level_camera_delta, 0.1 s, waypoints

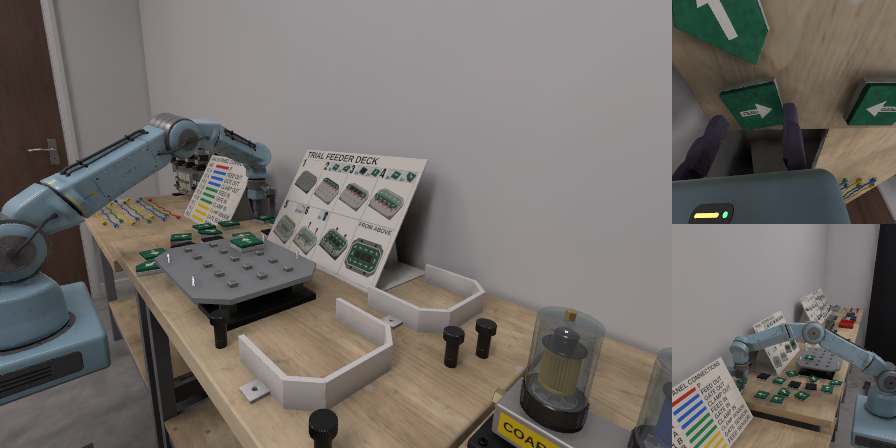R -268 279 1182, -1 100 0, -61 -1 -79, 63. Base. Camera 315, 1 26 97, 100 -2 0

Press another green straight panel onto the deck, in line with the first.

R500516501500500500500
